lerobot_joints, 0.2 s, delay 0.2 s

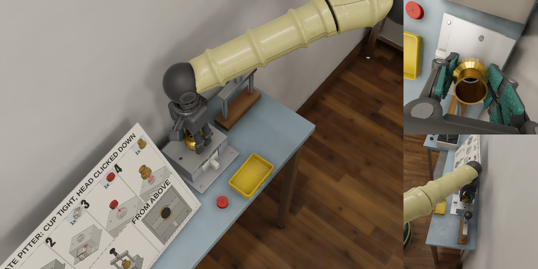R joints 110 0 70 82 -66 -75 -34, 715 258 103, 0 0 -100, 95 32 0, 50. Torso joints 529. Camera 160 470 1118, 47 -20 -86, -52 -85 -9
{"j1.pos": 110.4, "j2.pos": -0.3, "j3.pos": 70.4, "j4.pos": 81.5, "j5.pos": -66.0, "j6.pos": -74.8, "j7.pos": -33.6, "grip.pos": 44, "t1.pos": 528.9}

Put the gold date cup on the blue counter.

{"j1.pos": 109.8, "j2.pos": 0.0, "j3.pos": 71.3, "j4.pos": 81.5, "j5.pos": -67.0, "j6.pos": -75.6, "j7.pos": -40.7, "grip.pos": 40, "t1.pos": 529.6}
